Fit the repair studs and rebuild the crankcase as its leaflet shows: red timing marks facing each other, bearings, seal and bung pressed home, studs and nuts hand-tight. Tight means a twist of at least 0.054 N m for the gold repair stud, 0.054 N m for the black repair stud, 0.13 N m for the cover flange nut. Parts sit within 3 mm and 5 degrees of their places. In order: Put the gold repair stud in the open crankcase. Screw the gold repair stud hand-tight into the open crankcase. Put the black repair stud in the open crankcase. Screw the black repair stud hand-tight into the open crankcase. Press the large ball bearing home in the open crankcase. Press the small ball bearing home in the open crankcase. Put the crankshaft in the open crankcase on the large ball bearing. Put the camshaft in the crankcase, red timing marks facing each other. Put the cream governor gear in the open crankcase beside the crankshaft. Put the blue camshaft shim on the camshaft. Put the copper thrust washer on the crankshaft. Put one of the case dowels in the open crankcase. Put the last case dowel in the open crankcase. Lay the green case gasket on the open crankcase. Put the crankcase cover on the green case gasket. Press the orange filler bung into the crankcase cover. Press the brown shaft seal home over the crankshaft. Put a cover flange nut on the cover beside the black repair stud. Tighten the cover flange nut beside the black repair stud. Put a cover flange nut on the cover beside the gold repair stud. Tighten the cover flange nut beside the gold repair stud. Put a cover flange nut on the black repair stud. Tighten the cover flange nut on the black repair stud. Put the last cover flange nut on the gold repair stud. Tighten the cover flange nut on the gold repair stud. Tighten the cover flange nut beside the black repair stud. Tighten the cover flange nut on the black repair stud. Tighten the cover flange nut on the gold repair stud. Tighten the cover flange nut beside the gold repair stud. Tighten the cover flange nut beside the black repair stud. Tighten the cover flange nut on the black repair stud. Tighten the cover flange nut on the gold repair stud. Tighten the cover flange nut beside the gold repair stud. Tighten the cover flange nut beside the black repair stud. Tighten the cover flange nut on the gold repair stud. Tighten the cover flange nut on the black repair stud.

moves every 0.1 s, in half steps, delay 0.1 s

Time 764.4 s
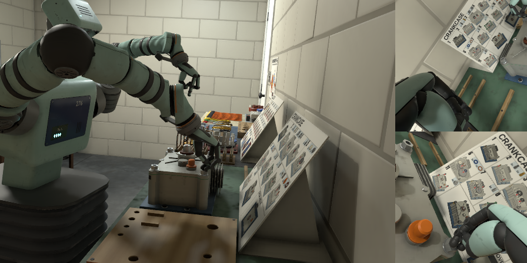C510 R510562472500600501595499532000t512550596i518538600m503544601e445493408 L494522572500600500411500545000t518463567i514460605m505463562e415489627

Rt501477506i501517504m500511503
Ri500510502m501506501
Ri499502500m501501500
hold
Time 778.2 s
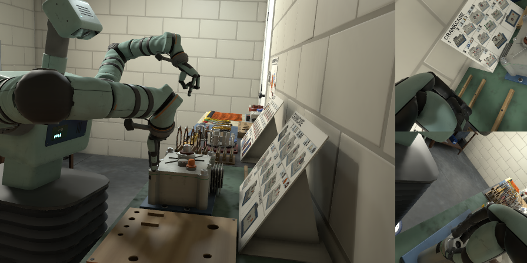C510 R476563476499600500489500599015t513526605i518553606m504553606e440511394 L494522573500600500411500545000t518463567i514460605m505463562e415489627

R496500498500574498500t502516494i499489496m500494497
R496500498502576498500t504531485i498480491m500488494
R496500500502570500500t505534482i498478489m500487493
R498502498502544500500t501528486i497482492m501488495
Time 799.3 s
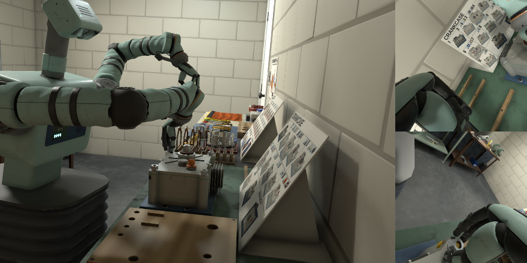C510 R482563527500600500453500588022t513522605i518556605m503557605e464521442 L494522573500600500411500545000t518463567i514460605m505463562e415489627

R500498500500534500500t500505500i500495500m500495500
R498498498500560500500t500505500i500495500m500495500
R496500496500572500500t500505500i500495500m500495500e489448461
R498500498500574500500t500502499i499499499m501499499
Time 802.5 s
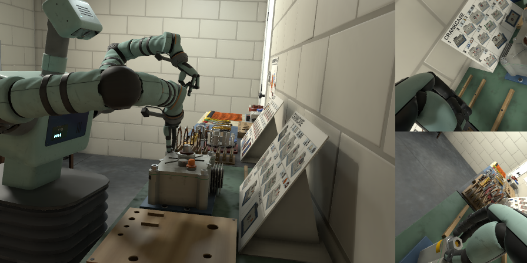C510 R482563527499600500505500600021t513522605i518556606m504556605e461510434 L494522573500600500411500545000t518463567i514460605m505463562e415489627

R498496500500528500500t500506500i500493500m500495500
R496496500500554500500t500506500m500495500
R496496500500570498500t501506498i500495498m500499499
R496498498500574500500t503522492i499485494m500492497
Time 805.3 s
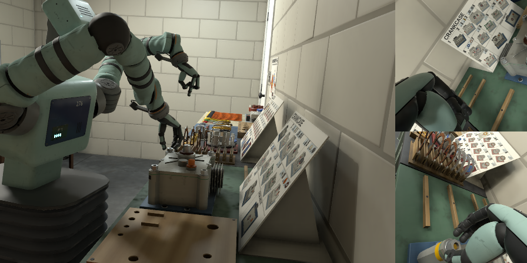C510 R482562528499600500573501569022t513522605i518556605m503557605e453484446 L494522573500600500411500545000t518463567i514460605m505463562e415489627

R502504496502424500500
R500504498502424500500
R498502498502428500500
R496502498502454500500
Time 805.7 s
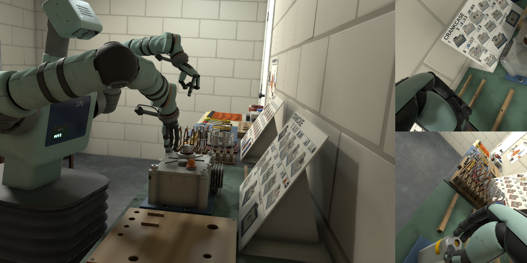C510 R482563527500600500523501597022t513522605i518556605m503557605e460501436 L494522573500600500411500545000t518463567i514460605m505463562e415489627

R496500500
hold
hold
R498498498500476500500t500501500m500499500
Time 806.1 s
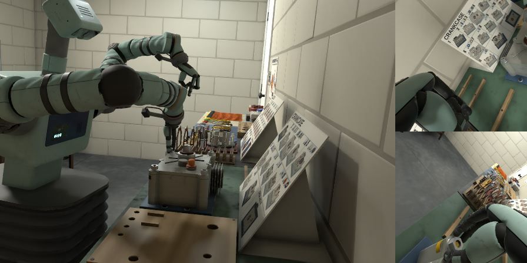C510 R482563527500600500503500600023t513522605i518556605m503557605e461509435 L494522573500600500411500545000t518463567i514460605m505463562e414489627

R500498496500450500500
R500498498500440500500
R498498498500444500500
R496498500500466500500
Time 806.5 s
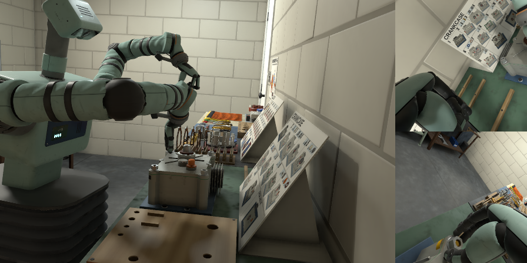C510 R482563527499600500472500596021t513522605i518556605m503556605e463517438 L494522573500600500411500545000t518463567i514460605m505463562e415489627

hold
hold
R498498496500500500500
hold
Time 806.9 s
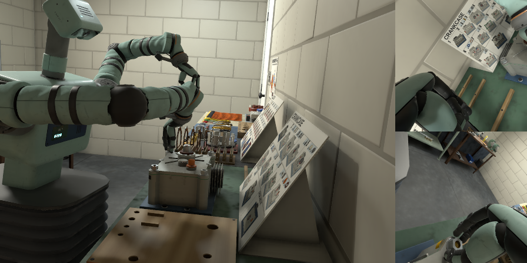C510 R482563527499600500458500591021t513522605i518556605m503556605e464520441 L494522573500600500411500545000t518463567i514460605m505463562e415489627

hold
Rt500503500i500498500m500497500
R498498498500510498500t500505500i500495500m500495500
R498498498498540498500m500495500
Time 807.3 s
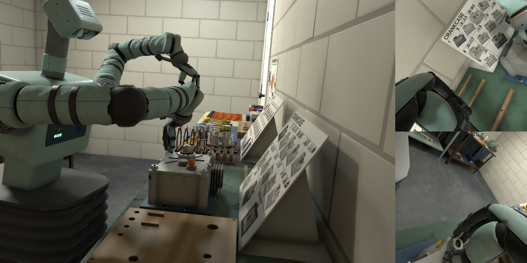C510 R482563527499600500459500591019t513523605i518555605m503555605e464520441 L494522573500600500411500545000t518463567i514460605m505463562e415489627

R496498500500568500500t500505500i500495500m500495500e490448465
R496498498502580500500t500505500i500495500m500495500
R496498498502578500500t500502500i500498500m500499500
R496498498502548500500t501517494i499489496m501493497
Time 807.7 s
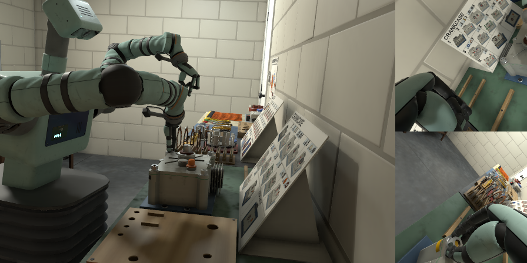C510 R482563527500600500508500600011t513527605i518551606m503551606e462509435 L494522573500600500411500545000t518463567i514460605m505463562e415489627

Rt500504499i500497499m501496499
R500498498500502500500t501512496i499492497m501494498
Rt502523490i499485494m500490496
Rt503532482i498479489m500487493
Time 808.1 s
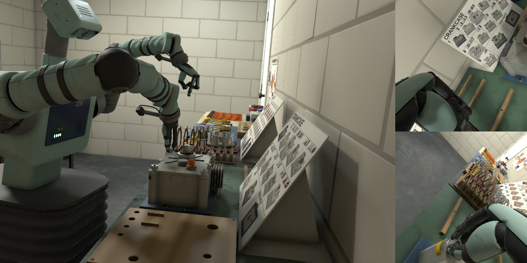C510 R482563527499600500522500598005t514531604i518547604m504549606e460501436 L494522573500600500411500545000t518463567i514460605m505463562e415489627

Rt502529484i498482491m501488494
Rt501519491i498490495m502491496
R510502503500502500500t502498501i500507503m502494498
R508506505t503479508i501517506m500497498
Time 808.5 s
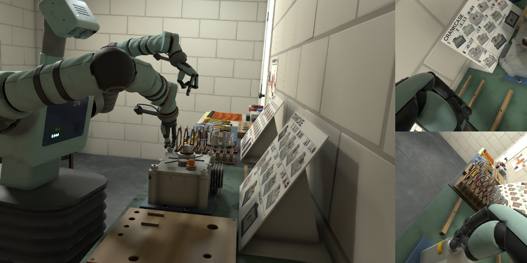C510 R481562527499600500522500598000t512551595i517534599m503553607e459501435 L493521572500600500411500545000t518463567i514460605m505463562e415489627

Rt501474509i501519506m501504499
Rt501476506i500516503m501508500
Rt500480505i499507501
hold
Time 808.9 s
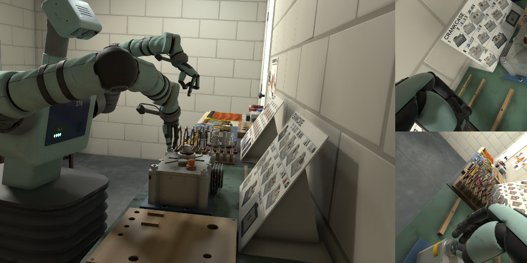C510 R482562527499600500523500597007t512535601i519554605m503555605e459501436 L494522573500600500411500545000t518463567i514460605m505463562e415489627

Rt500486504m500501500
Rt500496501
R496496500500490500500
R496496500500452500500t500501500
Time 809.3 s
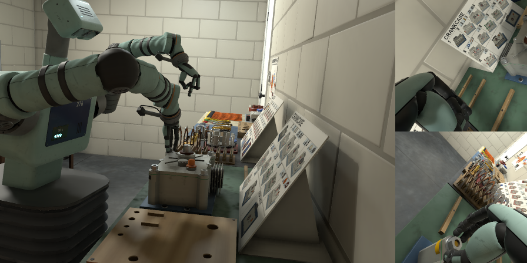C510 R482563527499600500521501598023t513521605i518556605m503557605e460501436 L494522573500600500411500545000t518463567i514460605m505463562e415489627

R498498500502424500500
R500498498502446500500
hold
R496498500500498500500
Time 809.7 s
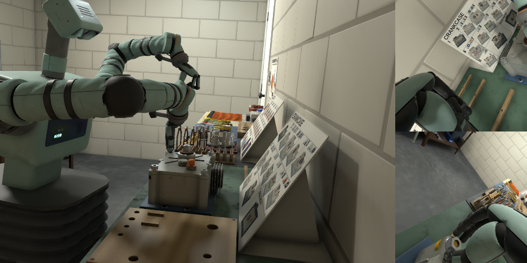C510 R483563527499600500483500599023t513522605i518556605m503557605e463514437 L495522573500600500411500545000t518463567i514460605m505463562e415489627

hold
hold
R498498498500506500500t500504500i500497500m500497500
R500498498500516500500t500506500i500495500m500495500
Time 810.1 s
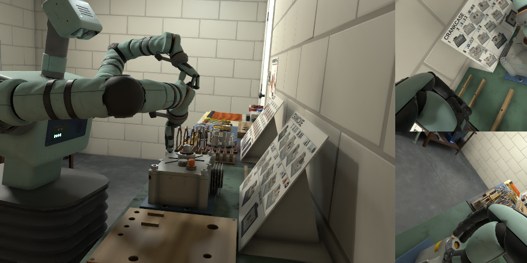C510 R482563527499600500483500599022t513522605i518556605m503557605e463515437 L494522573500600500411500545000t518463567i514460605m505463562e415489627

R498496498500544500500i500495500
R496496500500570498500t500506500i500495500m500495500e482416499
R494498500500582498500t500506500i500494500m500495500
R494498500500578500500m500495500
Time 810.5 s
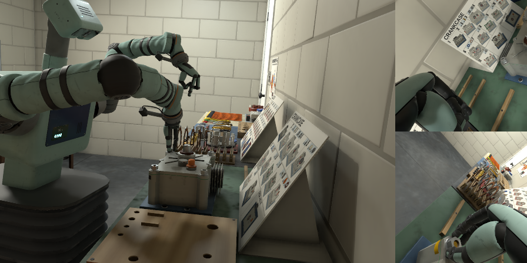C510 R483563527500600499523501597013t512526605i518551606m503551605e460504436 L494522573500600500411500545000t518463567i514460605m505463562e415489627

R496498500502546500500t502517494i499489496m501495498
R500498498502516500500t503531485i498480490m501489494
R502500496t503530485i498481491m501488494
Rt501523490i499488495m501491497
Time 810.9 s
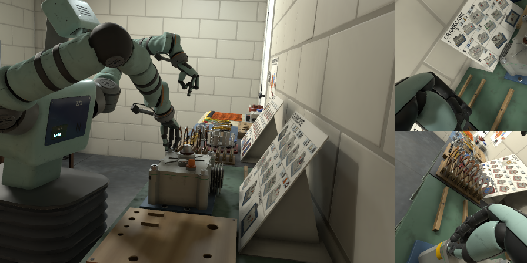C510 R481563528499600501550500587000t515533604i518541603m503550605e455489441 L494522573500600500411500545000t518463567i514460605m505463562e415489627

Ri499496498m501489496
Rt504512495i499500500m501487495
Rt503500500i500502501m501490496
R501496490t502490505i500506503m502498499
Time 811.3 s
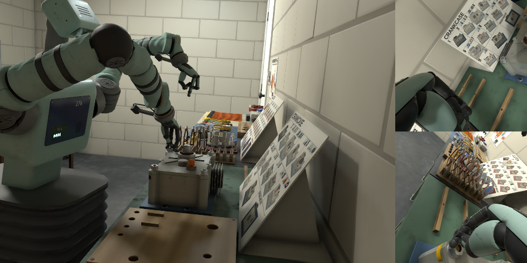C510 R482563529499600501550500587000t512553595i517535600m502546604e455489442 L494522574500600500411500545000t518463567i514460605m505463562e415489627

R501490490t501478508i501515504m501506501
R501490492t501472508i500519504m500510501
Rt501473507i499516503m501509501
R499502492498500500500t500476505
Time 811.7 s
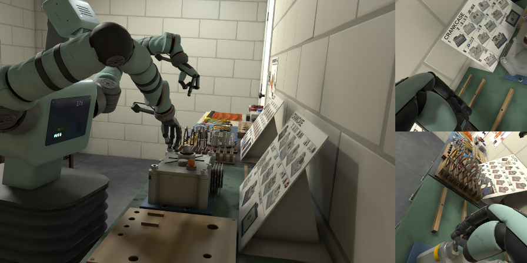C510 R482561528499600501550499587002t513538601i519552605m503553605e455488441 L494522573500600500411500545000t518463567i514460605m505463562e415489627

hold
Rt500489502
Rt500498501
Rt500502500
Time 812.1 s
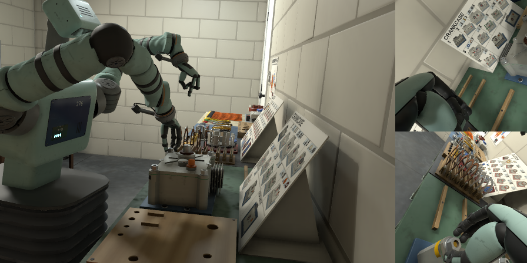C510 R482562527499600500550500587024t512520604i518557605m503556605e455488441 L494522573500600500411500545000t518463567i514460605m505463562e415489627

R494496500
hold
hold
hold
R498498496500478500500
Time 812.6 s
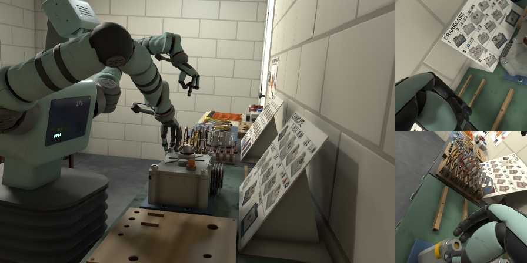C510 R482562528499600500550500587022t513522604i518557605m503556605e455488442 L494522573500600500411500545000t518463567i514460605m505463562e415489627

R498500494500454500500
R498502494500448500500
R498504496502452500500
R498502498502470500500
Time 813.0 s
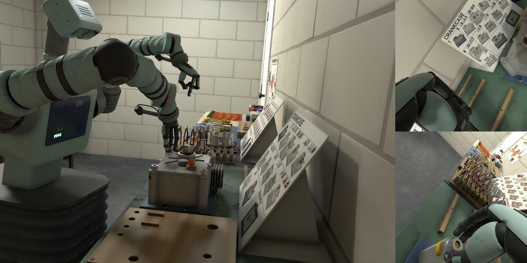C510 R482563527499600500525501597022t513522604i518557605m503556605e459499436 L494522573500600500411500545000t518463567i514460605m505463562e415489627

hold
hold
hold
hold
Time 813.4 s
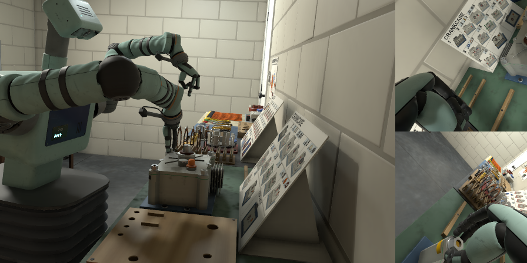C510 R482563527499600500512500599022t513522604i518557605m503556605e460505435 L494522573500600500411500545000t518463567i514460605m505463562e414489627

hold
Rt500504500i500494500m500495500
R496498500500508500500
R496498500500538498500i500494500m500494500
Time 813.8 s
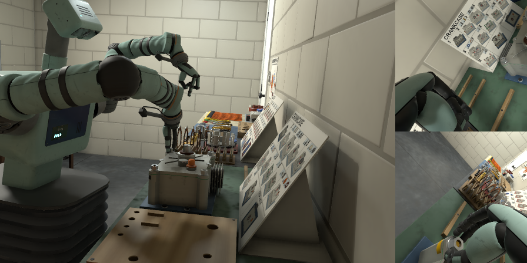C510 R482563527499600500512500599021t513523604i518556606m503556605e460505435 L494522573500600500411500545000t518463567i514460605m505463562e415489627

R498498500498568498500t500504500i500494499m500500499e465390542
R496498498500582500500i500495500
R496498496500578500500t500504500i500498500
R498498496500548500500t500505500
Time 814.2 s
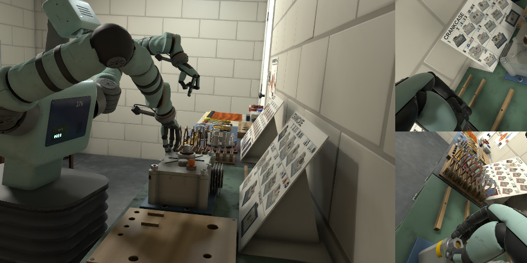C510 R482563528499600500553500585014t512526604i518550606m503554605e454485444 L494522573500600500411500545000t518463567i514460605m505463562e415489627

R500498496500518498500t500501500i500498499
Rt502515494i499488495m500494498
R500498496500500500500t504529486i498478490m501488496
Rt505537477i497472485m501485494
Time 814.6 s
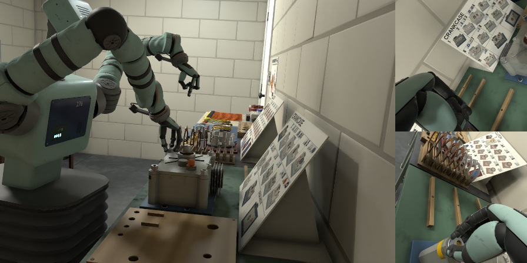C510 R482563528500600500570500571009t513530604i518549605m503554605e450480449 L494522573500600500411500545000t518463567i514460605m505463562e415489627

Rt504533479i498476486
Rt504527482i498483489m501485493
Rt506521486i500495497
Rt508519488i500502502m502484493
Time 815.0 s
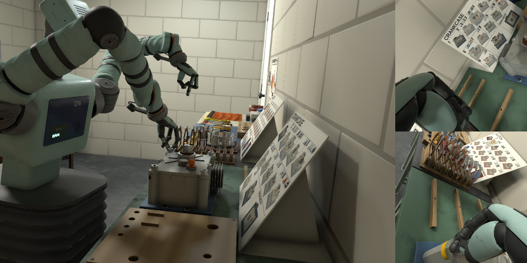C510 R479562528499600500570501571000t508543599i516526594m502555606e450479450 L493521573500600500411500545000t518463567i514460605m505463562e415489627

Rt508512494i500508505m502487494
R510504495t505491504i501519508m501495497
Rt500471512i501526508m501504500
Rt499470512i501523508m501507502
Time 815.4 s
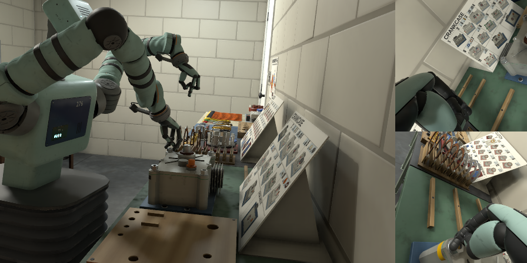C510 R482563528499600501570501571000t511555592i517532597m502550603e450479450 L495522573500600500411500545000t518463567i514460605m505463562e415489627

Rt502475508i501522507
Rt504484505i500511503m501502501
Ri500503500
Rt501497501
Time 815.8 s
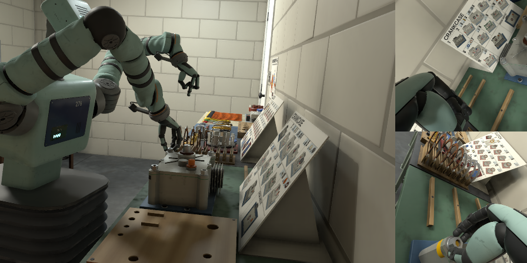C510 R482563527499600500570500571020t512524604i518557606m503557605e450480449 L494522572500600500411500545000t518463567i514460605m505463562e415489627

R496496500500496500500
R496496498500466500500
R498496496500430500500e546584433
R502496496502412500500
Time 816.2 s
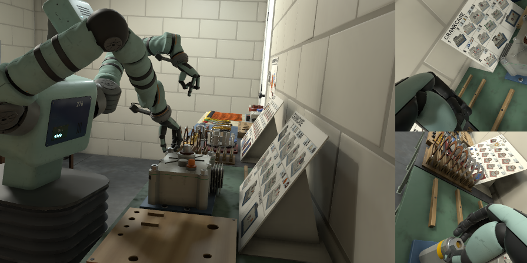C510 R482563528499600500562501578023t513521605i518557605m504556605e452482447 L494522573500600500411500545000t518463567i514460605m505463562e415489627

R504498494502406500500
R500498496500404500500
R496496500500406502500
R496496500502406502500
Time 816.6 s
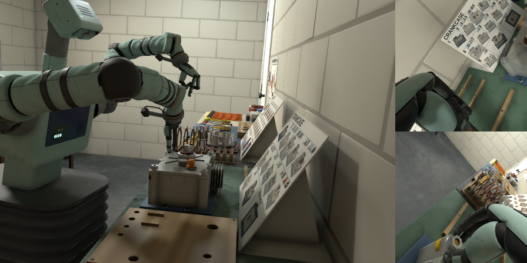C510 R483563527500600499498501600023t513521605i518557605m504556605e462509436 L495522572500600500411500545000t518463567i514460605m505463562e415489627

R496496500502408500500
R496498498502436500500e506542554
R498498498
hold
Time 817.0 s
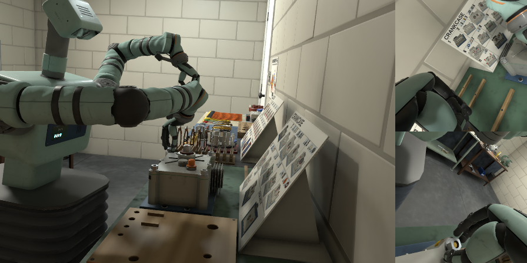C510 R482563527500600500440500580023t513521605i518557605m504556605e464522446 L494522573500600500411500545000t518463567i514460605m505463562e415489627

hold
R496496498
hold
R498498500500514500500t500501500
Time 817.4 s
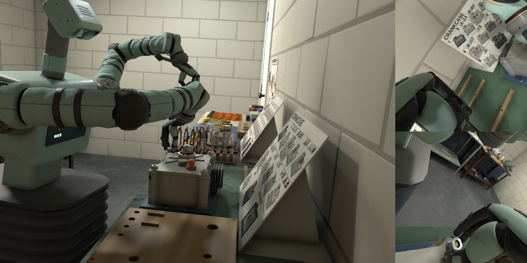C510 R482563527500600500438500579023t513521605i518557605m504556605e464522447 L494522573500600500411500545000t518463567i514460605m505463562e415489627

R498498498498550500500
R496496498498580500500
R496496498500590500500
R496496498502578500500
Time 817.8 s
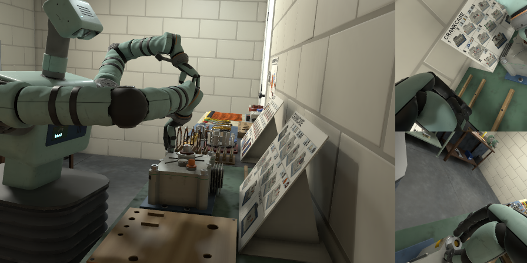C510 R483563527499600498469501595022t513522605i518557605m504556605e463519439 L494522573500600500411500545000t518463567i514460605m505463562e415489627

R496496500504542500500
hold
hold
hold
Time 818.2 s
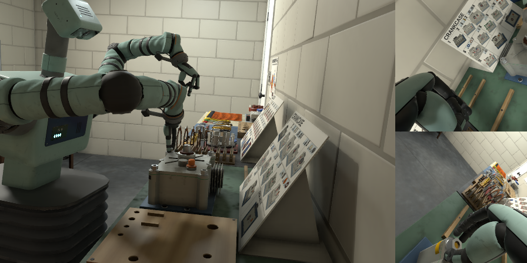C510 R482563527499600500504500600022t513522605i518557605m504556605e462512435 L494522573500600500411500545000t518463567i514460605m505463562e415489627

hold
hold
R496496496
hold
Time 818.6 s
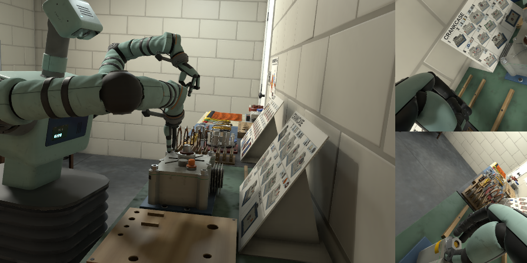C510 R482563527499600500504500600022t513522605i518557605m504556605e462512434 L494522573500600500411500545000t518463567i514460605m505463562e415489627

hold
Rt500503500i500499501m500498500
R498498498500504500500t500507500i500496501m500495500
R498498498498536498500i500495500m500495500
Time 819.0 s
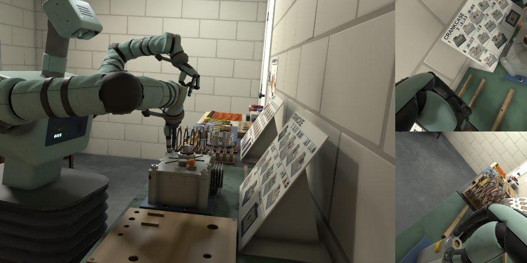C510 R482563527499600500505500600020t513523605i518557606m504556605e462512434 L494522573500600500411500545000t518463567i514460605m505463562e415489627

R498496498498572498500t500506500i500492500m500494500e479404513
R496494500500588500500t500505499i500493499m500494499
R496496500502584500500t502517494i499488496m500494498
R498496498502552498500t505531485i498479490m500489494
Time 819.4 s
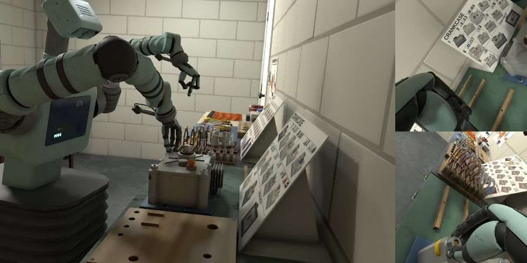C510 R482563527499600500554501584010t511528605i518550606m504551606e458495438 L494522573500600500411500545000t518463567i514460605m505463562e414489627

Rt504532484i498480490m500489494
Rt502527487i498484493m501489495
Rt502517491i497492496m501491496
R502508494t502500501i499500501m501498500
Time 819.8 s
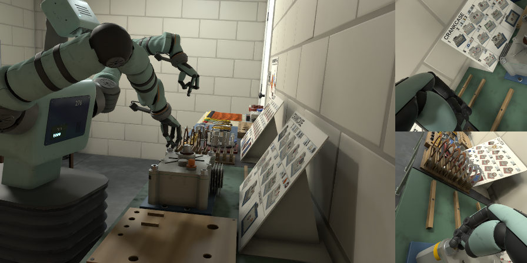C510 R482562528500600501566499575000t513556593i517534599m503542600e455489442 L494522573500600500411500545000t518463567i514460605m505463562e415489627

Rt500475512i501513506m500507506
Ri501514506
R494502502t501473509i501518505m500511505
R492496503t502478504i500516503m501512501
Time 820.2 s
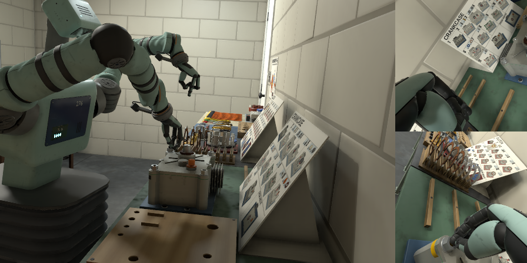C510 R483561527500600501567499575000t511540602i518543603m502547605e455489442 L494522572500600500411500545000t518463567i514460605m505463562e415489627

R494498502498500502500t501485502m501509500
hold
Rt500497500
hold
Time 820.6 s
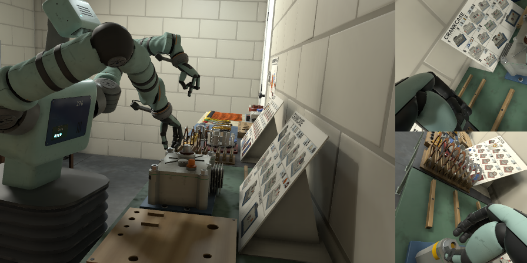C510 R482561527499600500567501575022t513522605i518557606m504557605e455488442 L494522573500600500411500545000t518463567i514460605m505463562e415489627

hold
R496500498500474500500
R496506500500450500500
R498510498500442500500
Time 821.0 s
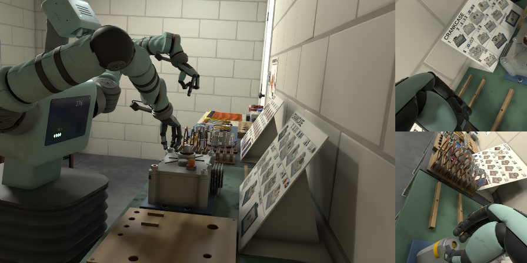C510 R482561527499600500556501583022t513522604i518557606m504557605e456490440 L494522573500600500411500545000t518463567i514460605m505463562e415489627

R498510496502446500500
R498504498502466500500
hold
hold
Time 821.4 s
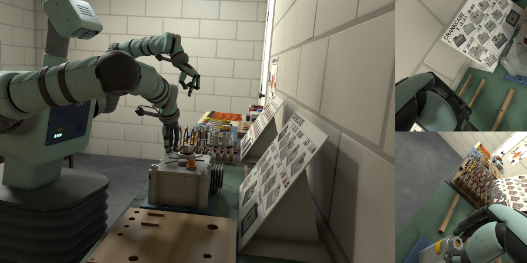C510 R482563527499600500527500596022t513522604i518557606m504557605e460502435 L494522573500600500411500545000t518463567i514460605m505463562e415489627

R496498498
R498498498500496500500t500503500i500496500m500497500
R500498496500476500500t500505500i500494500m500495500
R500496496500464500500i500494500
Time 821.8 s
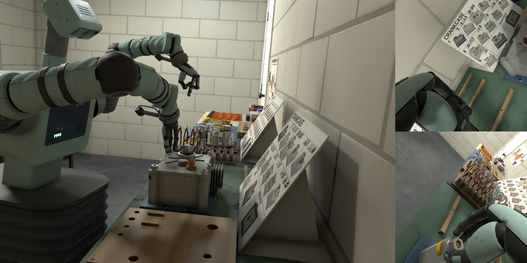C510 R482563527499600500523500597020t513523604i518556606m504556605e460503435 L494522573500600500411500545000t518463567i514460605m505463562e415489627

R498496498500508500500t500504500i500493500m500495500
R496498500500562500500t500504500m500494499
R494498500500586498500t500504500m500495500
R494498498500584498500t500505500m500499500
